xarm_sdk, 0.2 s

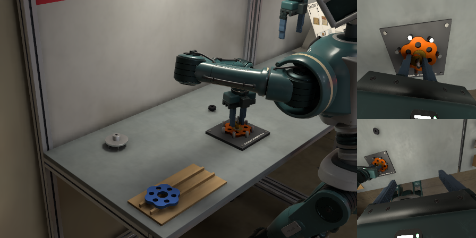R 339 -200 331, -1 0 -100, 0 -100 0, 110. L 346 79 50, 0 0 -100, -34 -94 0, 29. Base. Camera -495 1285 818, 61 -65 -46, -72 -69 3
right.set_servo_cartesian([338.8, -199.7, 331.3, 179.7, 0.4, 0.0])
right.set_gripper_position(850)
left.set_servo_cartesian([345.9, 78.9, 49.7, 180.0, 0.1, -19.7])
left.set_gripper_position(224)
base.move(0.0, 0.0, 0.0)

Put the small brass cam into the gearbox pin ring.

left.set_servo_cartesian([345.8, 78.9, 45.8, 180.0, 0.1, -20.2])
left.set_gripper_position(10)
base.move(-0.1, 0.0, 0.0)
